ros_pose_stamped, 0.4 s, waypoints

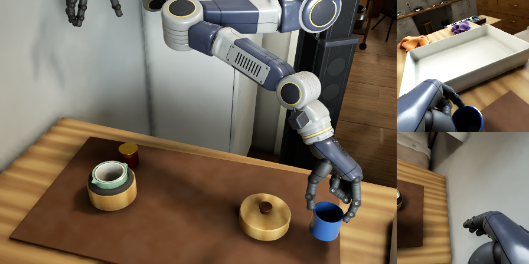R 555 10 310, 2 7 -100, 90 44 5, 96, tips 15 -12 123, 21 106 124, 4 106 125, -13 107 122, -28 104 102. L 195 578 99, 27 30 -92, 74 -67 0, 33, tips 15 -14 124, 15 -80 125, 6 -45 63, -10 -43 56, -22 -42 51. Camera 583 1025 676, -22 -78 -59, -96 27 0
right_pose: {position: {x: 0.5552, y: 0.0101, z: 0.3096}, orientation: {x: -0.528, y: -0.848, z: -0.035, w: 0.009}}
right_gripper: {position: 0.0960}
right_thumb: {thumb_x: 0.0149, thumb_y: -0.0119, thumb_z: 0.1231}
right_index: {index_x: 0.0211, index_y: 0.1056, index_z: 0.1242}
right_middle: {middle_x: 0.0039, middle_y: 0.1062, middle_z: 0.1253}
right_ring: {ring_x: -0.0126, ring_y: 0.1067, ring_z: 0.1216}
right_little: {little_x: -0.0282, little_y: 0.1044, little_z: 0.1022}
left_pose: {position: {x: 0.1950, y: 0.5777, z: 0.0987}, orientation: {x: -0.895, y: -0.396, z: -0.186, w: 0.083}}
left_gripper: {position: 0.0328}
left_thumb: {thumb_x: 0.0149, thumb_y: -0.0144, thumb_z: 0.1245}
left_index: {index_x: 0.0152, index_y: -0.0798, index_z: 0.1254}
left_middle: {middle_x: 0.0062, middle_y: -0.0447, middle_z: 0.0629}
left_ring: {ring_x: -0.0097, ring_y: -0.0428, ring_z: 0.0556}
left_little: {little_x: -0.0217, little_y: -0.0417, little_z: 0.0508}

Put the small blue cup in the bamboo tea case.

right_pose: {position: {x: 0.5552, y: 0.0102, z: 0.3096}, orientation: {x: -0.528, y: -0.848, z: -0.036, w: 0.009}}
left_pose: {position: {x: 0.2141, y: 0.5657, z: 0.1267}, orientation: {x: -0.899, y: -0.388, z: -0.186, w: 0.082}}
left_gripper: {position: 0.0175}
left_thumb: {thumb_x: 0.0160, thumb_y: -0.0299, thumb_z: 0.1222}
left_index: {index_x: 0.0160, index_y: -0.0650, index_z: 0.1232}
left_middle: {middle_x: 0.0062, middle_y: -0.0447, middle_z: 0.0628}
left_ring: {ring_x: -0.0099, ring_y: -0.0431, ring_z: 0.0555}
left_little: {little_x: -0.0213, little_y: -0.0417, little_z: 0.0507}
